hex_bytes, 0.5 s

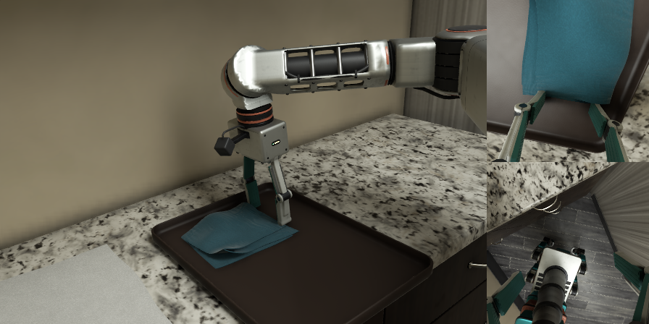R 601 217 680, 0 100 0, 92 0 39, 144. L 24 432 790, 9 100 4, -60 2 80, 78. Camera 1376, -2 39 92, 100 5 0

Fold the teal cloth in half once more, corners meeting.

80080080080080080000281E7A18168027ED8A35E6
